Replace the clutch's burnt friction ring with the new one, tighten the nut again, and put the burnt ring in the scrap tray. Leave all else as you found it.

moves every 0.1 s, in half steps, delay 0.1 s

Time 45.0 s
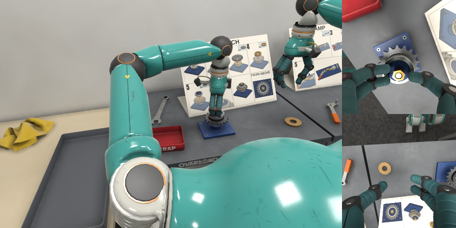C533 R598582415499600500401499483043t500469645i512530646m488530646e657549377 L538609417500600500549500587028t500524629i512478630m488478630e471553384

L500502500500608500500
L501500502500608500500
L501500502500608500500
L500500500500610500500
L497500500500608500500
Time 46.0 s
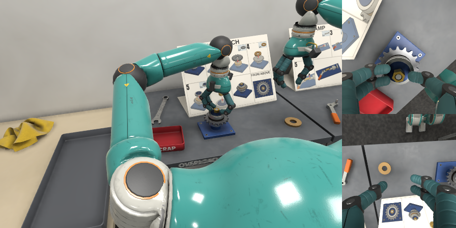C533 R598582415500600500401500483043t500469645i512530646m488530646e657550377 L538610417500600500554500416028t500523629i512478630m488478630e471562386

L500498500500610500500
L499504498500610500500
L500500500500608500500
L500500500500608500500
L500500500500602500500
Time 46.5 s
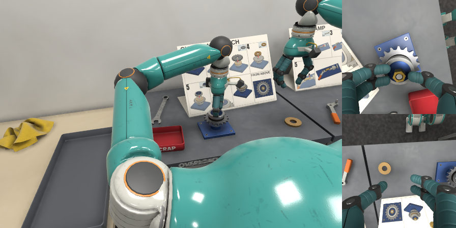C533 R598582415500600500401500483043t500469645i512530646m488530646e657549377 L538610417500600500455500411028t500523629i512478630m488478630e471565387

L500500500500564500500
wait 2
L500500500500500500500
hold
Lt500496500i500503500m500504500
L499500498500498500500t500492500i500507500m500507500
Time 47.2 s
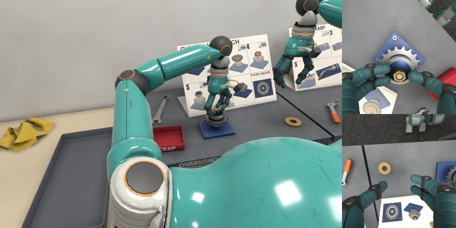C533 R598582415500600500401500483043t500469645i512530646m488530646e657549377 L538610417500600500432500427027t500523629i512478630m488479630e471566387

L499500498500496500500t500498499i500501500m500501500
L499500498500494500500t500499500i500502500m500502500
L500502500500494500500t500498500i500504500m500505500
L500500500500494500500m500505500
L500500500500492500500t500496500m500505500
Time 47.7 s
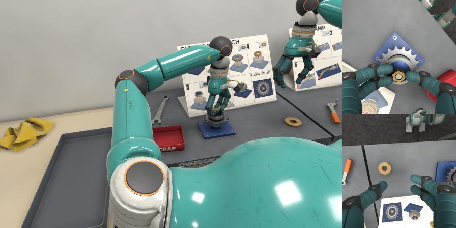C533 R598582415500600500401500483043t500469645i512530646m488530646e657549377 L538610417500600500436500424016t500518629i512484630m488485631e471566387

L500500500500488500500t500501500i500499500m500501500
L499500498500482500500t500498499i500501500m500502499
L499500498500474500500t500496497i500503499m500504498
L500502500500462500500t500497498i500502499m500503498
L500500500500434500500e499488498
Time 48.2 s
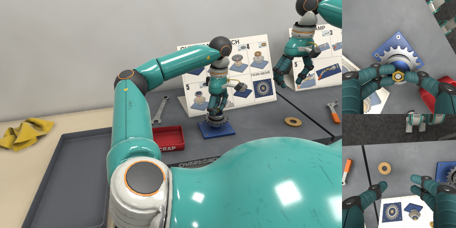C533 R598582415500600500401500483043t500469645i512530646m488530646e657549377 L538610417500600500454500411012t500516628i512486630m488487630e471565387

L500500500500408500500e499484496
L500500500500394500500t500497499i500502499m500502499
L500500500500392500500t500497498
L500500500500392500500t500496498i500503499m500503499
L500500500500392500500i500504498m500504498
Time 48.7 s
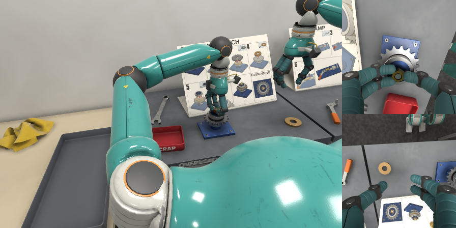C533 R598582415500600500401500483043t500469645i512530646m488530646e657549377 L538610417500600500545500411011t500515628i512486629m488487630e471562386

L500500500500392500500t500496498
L498500501500392500500t500494497i500505498m500505498
L500500500500392500500t500494498m500505499e498482494
L500500500500392500500e501480494
L500500500500392500500t500494498i500505499e498484494
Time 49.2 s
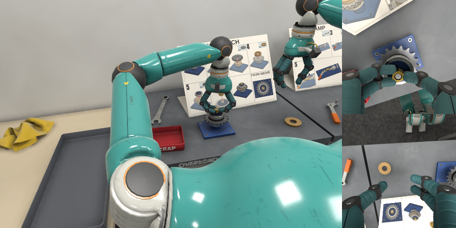C533 R598582415500600500401500483043t500469645i512530646m488530646e657550377 L538610417500600500600500492009t500515628i512487629m488489630e471558385

L499500498500394500500
L497500500500394500500
L497502500500392500500t500495497i500504498m500503498
L497502500500392500500t500495498m500502499
L497502500500394500500i500503499
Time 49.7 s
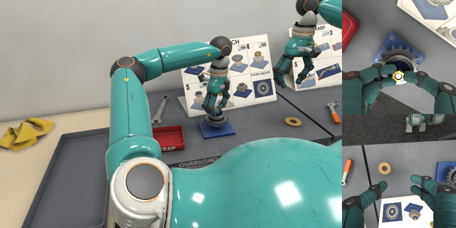C533 R598582415500600500401500483043t500469645i512530646m488530646e657550377 L538610417500600500559500581010t500515629i512488629m488489630e471555384

L498502501500392500500t500495498
L497502500500392500500e502478493
L499502498500394500500t500496498
L499502498500394500500
L499502498500392500500
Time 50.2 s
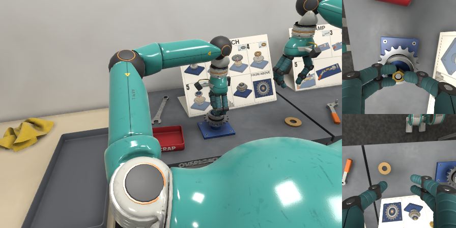C533 R598582415500600500401500483043t500469645i512530646m488530646e657549377 L538610417500600500463500593010t500515629i512488630m488488630e471550383

L499504498500392500500
L499504498500394500500
L499502498500392500500e507476489
L500504497500392500500e507474489
L500504497500400500500e506480492
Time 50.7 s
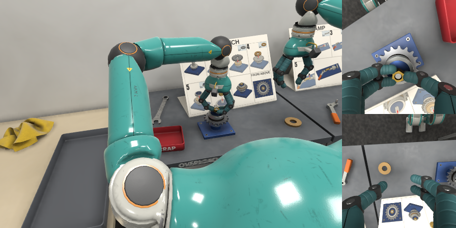C533 R598582415500600500401500483043t500469645i512530646m488530646e657549377 L538610417500600501401500517010t500515628i512488630m488488630e473544380

L500504497499436498500e503488495
hold
hold
hold
L500504500500506500500t500497499m500502500
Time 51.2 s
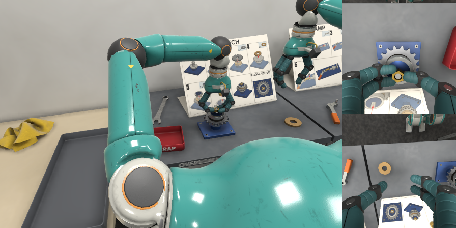C533 R598582415500600500401500483043t500469645i512530646m488530646e657549377 L538610417500600500401500489010t500515628i512488630m488488630e473542379

L500504500500514500500t500499500i500501500m500501500
L500504500500528500500t500501500i500499500m500499500
L500504500500542500500t500502500i500498500m500498500
L500504500500570500500t500503500i500497500m500496500
L500502500501598502500t500504500i500496500m500495500
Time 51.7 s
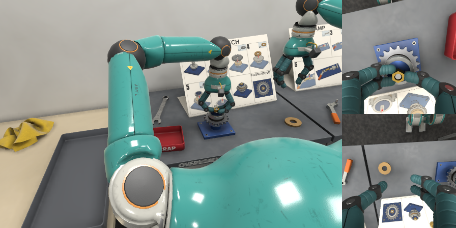C533 R598582415500600500401500483043t500469645i512530646m488530646e657549377 L538610417501600500403501523014t500517629i512486630m488486630e473545381

L501500502501608502500t500508500i500491500m500490500
L501500502500608500500t500506500m500490500
L501498502500608500500t500503501i500494501m500494501
L500498500500608500500i500498501m500499501
L500500500500608500500
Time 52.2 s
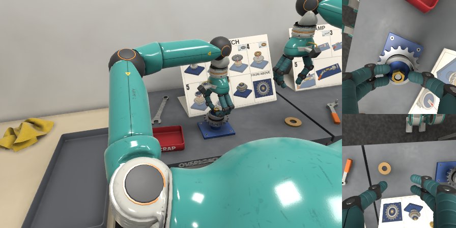C533 R598582415500600500401500483043t500469645i512530646m488530646e657549377 L538610417500600500469500595030t500524629i512477631m488476631e471551383

L500502500500608500500e497514505
L500502500500608500500e498512504
L502500499500610500500e498514504
L502502499500608500500e499518506
L502498499500608500500e498514504
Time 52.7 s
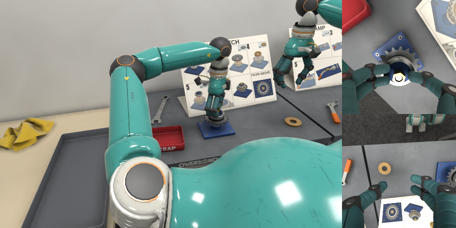C533 R598582415500600500401500483043t500469645i512530646m488530646e657549377 L538610417500600500565500576029t500523630i512477631m488477631e471555384

L502500499500608500500e498514504
L502502499500610500500
L502502499500608500500
L502500499500608500500
L499498498500608500500
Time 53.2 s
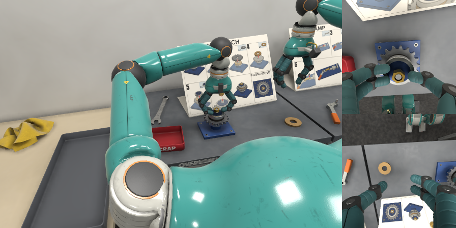C533 R598582415500600500401500483043t500469645i512530646m488530646e657549377 L538610417500600500599500484029t500523630i512477631m488478631e471559386

L499500498500608500500
L500500500500608500500
L501500502500608500500
L500500500500608500500
L499500498500608500500
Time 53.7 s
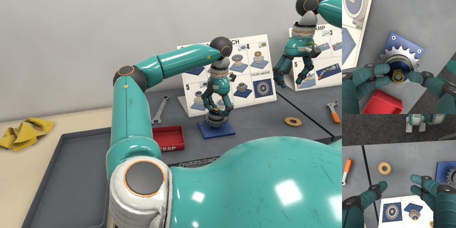C533 R598582415500600500401500483043t500469645i512530646m488530646e657549377 L538610417500600500537500407029t500523630i512477631m488478631e471563387

L500500500500608500500e498504501
L498500501500608500500
L498500501500608500500
L499500498500602500500
L499502498500564500500
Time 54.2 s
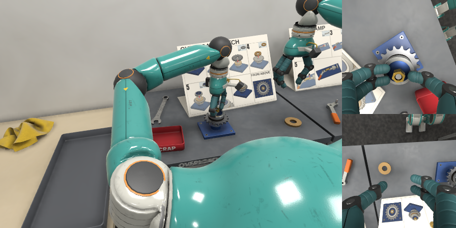C533 R598582415500600500401500483043t500469645i512530646m488530646e657549377 L538610417500600500442500419029t500523630i512477631m488478631e470566387

L500500500500522500500
hold
hold
L500500500500498500500t500495500i500504500m500504500
L501498502500496500500t500494500i500511500m500510500
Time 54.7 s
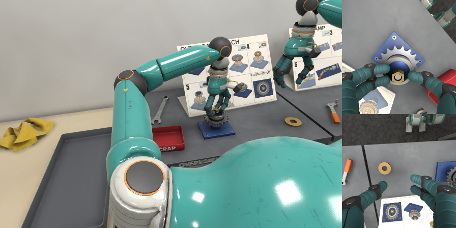C533 R598582415500600500401500483043t500469645i512530646m488530646e657549377 L538610417500600500434500425027t500523630i512478631m488478631e470566387

L501498502500494500500i500507500m500505500
L501498502500494500500t500501500i500501500m500501500
L499500498500494500500t500501499i500500498m500500498
L499500498500492500500t500498497i500502497m500503497
L500500500500486500500t500492496i500507497m500507497
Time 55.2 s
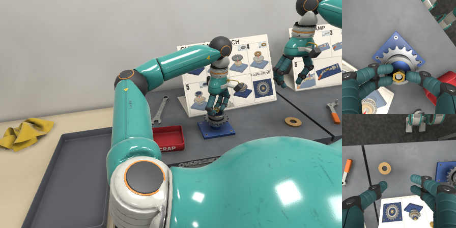C533 R598582415500600500401500483043t500469645i512530646m488530646e657549377 L538610417500600500439500421019t500519629i512483630m488483630e471565387

L501500502500482500500
L503500500500474500500t500502502i500503502m500503502
L503500500500462500500t500501501i500499501m500498501
L503502500500436500500t500497499i500501499m500500499
L500502500500412500500t500493497i500503498m500503498
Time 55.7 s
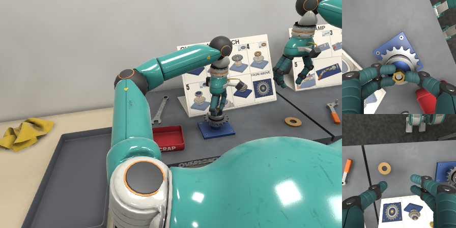C533 R598582415500600500401500483043t500469645i512530646m488530646e657549377 L538610417500600500470500405014t500517629i512486630m488486629e471565387

Re500502500 L500500500500400500500t500494497i500502498m500503498e499486496
L501500502500398500500t500494497i500502499m500503499e500486497
L501498502500398500500i500503499e500488497
L501500502500398500500t500493498i500505499m500505499e499486496
L500500503500398500500t500493497
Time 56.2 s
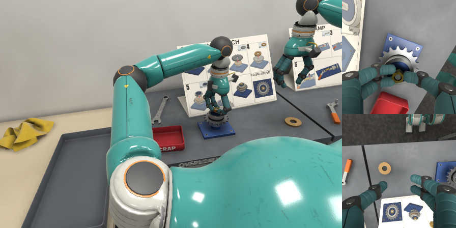C533 R598582415500600500401500483043t500469645i512530646m488530646e657549377 L538610417500600500560500420011t500515628i512487629m488487629e471561386

L500498503500396500500i500505498
L498500501500398500500m500506498
L498500501500398500500t500493497i500505498
L498500501500398500500
L498500501500398500500
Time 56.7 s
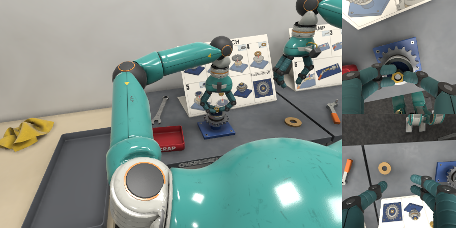C533 R598582415500600500401500483043t500469645i512530646m488530646e657550377 L538610417500600500600500505010t500514629i512488630m488487630e471559385

L500502500500398500500
L500502500500398500500e501482494
L499502498500398500500t500494497i500503499m500505498
L502502499500398500500t500495497
L502502499500398500500
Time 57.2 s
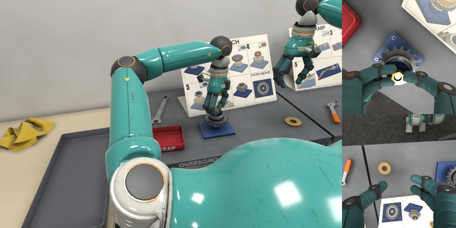C533 R598582415500600500401500483043t500469645i512530646m488530646e657550377 L538610417500600500552500585010t500514628i512488630m488487630e471554384

L500502497500398500500
L500502497500398500500
L502502499500398500500
L502502499500398500500m500504499e504478492
L502502499500396500500
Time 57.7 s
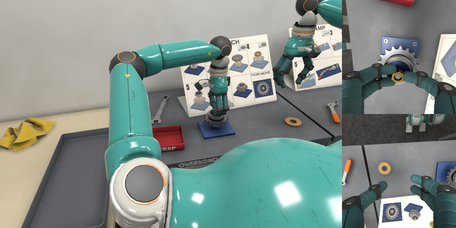C533 R598582415500600500401500483043t500469645i512530646m488530646e657550377 L538610417500600500459500591010t500515628i512488630m488488630e472550383

L502502499500398500500
L502502499500406500500
L502502499500442500500
L503502500500478500500
hold
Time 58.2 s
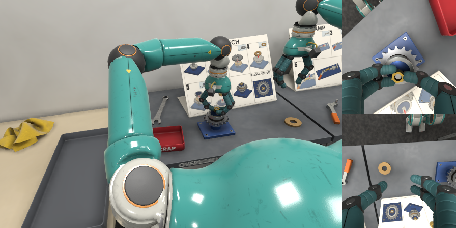C533 R598582415500600500401500483043t500469645i512530646m488530646e657550377 L538610417500600500412500547010t500515628i512488630m488488630e472547381

hold
L503496500
L503490500
L503484500
L503480500
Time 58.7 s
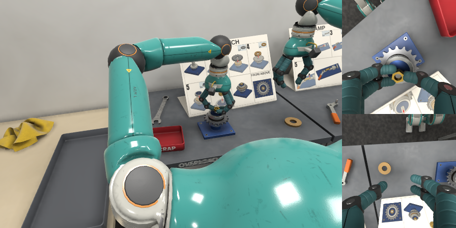C533 R598582415500600500401500483043t500469645i512530646m488530646e657550377 L538608417500600500412500547010t500515628i512488630m488487630e472546381

L503478500
L500478500t500495498
L500484500i500503499
hold
Lt500496498
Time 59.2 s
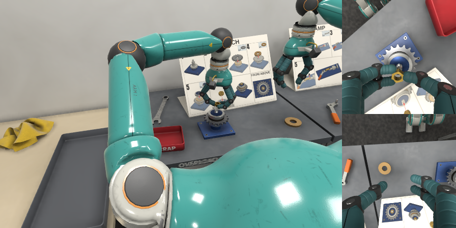C533 R598582415500600500401500483043t500469645i512530646m488530646e657550377 L538604417500600500412500548010t500514629i512487630m488487630e473544380

hold
R497500500 L497500500
R484502500 L483500495
R465506498 L464500491
R436512498 L435500483i500502498
R412518500 L414498477
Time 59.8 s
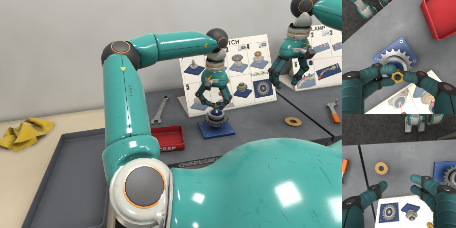C533 R590584415500600500401500483044t500469645i512530646m488530646e652549382 L530604415500600500412500548010t500514629i512487630m488487630e465544378

R402520503e436486547 L402498472
R399518505 L398498473
R401518506 L400500476i500503499
R404522503 L400502479m500503498e423502450
R403522502 L398500480t500497499i500502500
